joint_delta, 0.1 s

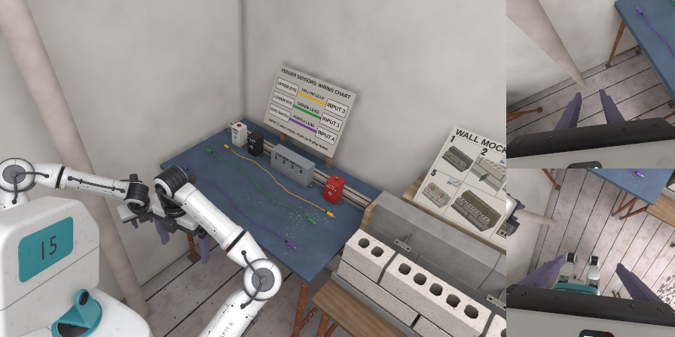R joints 115 17 -70 90 -63 115 -97, 369 -53 320, 0 0 -100, 0 -100 0, 128. L joints 141 24 -137 108 108 -74 120, 474 234 169, 23 35 -91, 84 -54 1, 44. Torso joints 305. Base. Camera -60 -493 1130, 67 35 -66, 47 -88 0

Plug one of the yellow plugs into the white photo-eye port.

R498500499498498499497500 L497497501494501499498500 B510500499
